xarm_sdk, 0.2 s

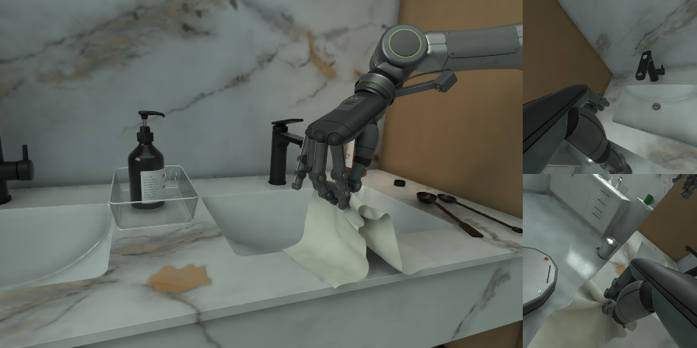R 344 -454 928, -3 2 -100, 58 82 0, 0, tips 17 46 148, 26 60 150, 5 60 148, -15 57 145, -33 105 130. L 706 -61 1214, 0 0 -100, -100 0 0, 114, tips 18 13 147, 25 -124 148, 5 -124 149, -15 -125 145, -33 -123 122. Camera 259 51 1085, 39 -89 -25, -91 -41 4
right.set_servo_cartesian([344.3, -453.9, 928.3, -180.0, -1.9, 144.9])
right.set_gripper_position(0)
right.move_thumb(16.8, 45.9, 147.8)
right.move_index(26.0, 59.9, 149.6)
right.move_middle(5.1, 59.9, 148.1)
right.move_ring(-15.0, 56.9, 145.0)
right.move_little(-33.1, 105.3, 130.2)
left.set_servo_cartesian([706.1, -60.9, 1214.4, 179.9, 0.1, -90.0])
left.set_gripper_position(850)
left.move_thumb(17.9, 12.6, 147.0)
left.move_index(25.1, -124.1, 148.4)
left.move_middle(4.8, -124.5, 149.1)
left.move_ring(-14.9, -125.3, 144.6)
left.move_little(-33.4, -123.0, 122.4)

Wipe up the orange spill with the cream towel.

right.set_servo_cartesian([399.8, -409.6, 936.0, -180.1, -1.9, 144.8])
right.move_thumb(22.3, 83.2, 129.4)
right.move_index(22.4, 37.5, 138.9)
right.move_middle(5.8, 51.2, 143.3)
right.move_little(-32.3, 105.5, 130.2)
left.set_servo_cartesian([706.3, -61.0, 1214.3, 179.9, 0.1, -90.0])
